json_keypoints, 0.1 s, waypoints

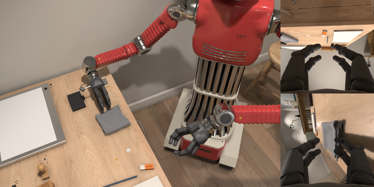R 479 -490 679, 64 65 -42, -29 -30 -91, 38, tips 18 -27 147, 18 27 147, -18 27 147, -18 -27 146. L 632 -82 750, 53 -62 -57, 76 64 1, 34, tips 19 25 146, 18 -25 147, -18 -25 147, -18 25 147. Camera 1215 30 1793, -59 -26 -76, -35 93 -4
{"right": {"points": [402.7, -567.9, 729.5, 487.7, -481.7, 705.5, 470.8, -499.2, 652.7], "thumb": [18.2, -27.1, 146.8], "index": [18.4, 27.1, 146.7], "middle": [-18.4, 27.0, 146.5], "ring": [-18.4, -27.1, 146.4]}, "left": {"points": [568.4, -6.7, 819.0, 652.8, -64.0, 750.2, 611.3, -99.1, 749.9], "thumb": [18.6, 25.3, 146.4], "index": [18.4, -25.0, 146.6], "middle": [-18.4, -24.7, 146.8], "ring": [-18.4, 24.7, 146.8]}}

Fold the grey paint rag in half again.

{"right": {"points": [393.8, -575.7, 780.7, 474.2, -494.1, 734.4, 450.0, -518.6, 686.6], "thumb": [18.2, -27.7, 146.9], "index": [18.4, 27.7, 146.9], "middle": [-18.4, 26.6, 146.4], "ring": [-18.4, -27.6, 146.7]}, "left": {"points": [568.2, -7.2, 818.4, 652.5, -64.6, 749.7, 611.1, -99.5, 749.3], "thumb": [18.7, 25.9, 146.4], "index": [18.4, -25.3, 146.4], "middle": [-18.4, -24.9, 147.0], "ring": [-18.4, 24.9, 147.0]}}
